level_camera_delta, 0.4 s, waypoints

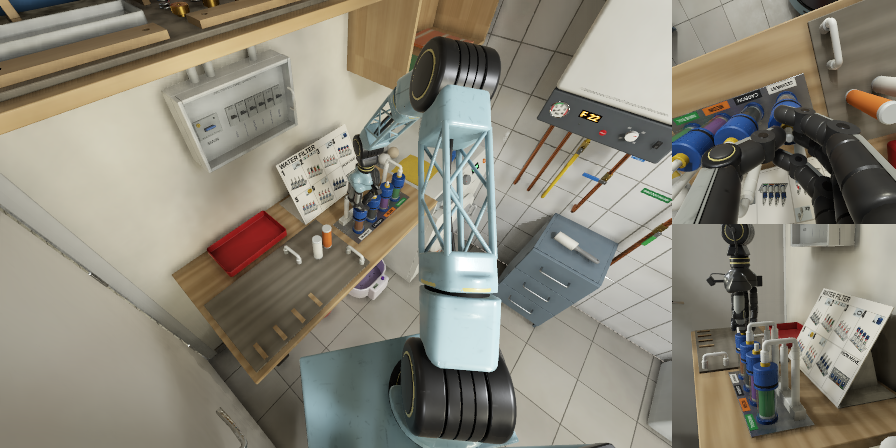R 107 859 795, 0 100 0, -91 0 -42, 6, tips 0 -9 174, 30 -3 173, 0 20 179, -30 -4 173. Camera 1045, 0 78 62, 100 0 0

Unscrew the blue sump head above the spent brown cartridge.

R497500503500444500494t500517491i500501500m500478491r500500500
